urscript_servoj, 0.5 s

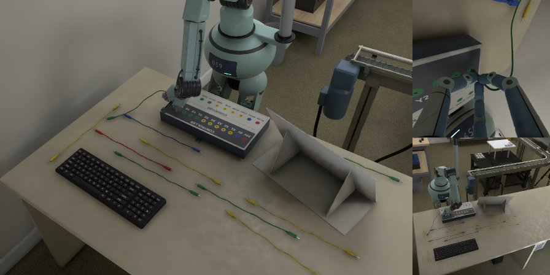R joints -11 51 105 -41 56 166, 380 -62 98, -31 -60 -73, -39 -62 68, 5, tips 0 -16 146, 8 -2 142, -7 -1 141. Torso joints 312. Base. Camera 1336 759 1147, -58 -39 -71, -56 83 0
servoj([-0.1842, 0.8934, 1.8349, -0.7150, 0.9860, 2.9008])
rq_move(246)
set_thumb([0.000, -0.016, 0.146])
set_index([0.008, -0.002, 0.142])
set_middle([-0.007, -0.001, 0.141])
set_torso([0.312])
set_base([0.000, 0.000, 0.0000])

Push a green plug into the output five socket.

servoj([-0.1831, 0.9231, 1.8189, -0.7199, 0.9745, 2.9090])
rq_move(237)
set_thumb([0.000, -0.016, 0.147])
set_index([-0.011, -0.004, 0.130])
set_middle([0.012, -0.004, 0.129])
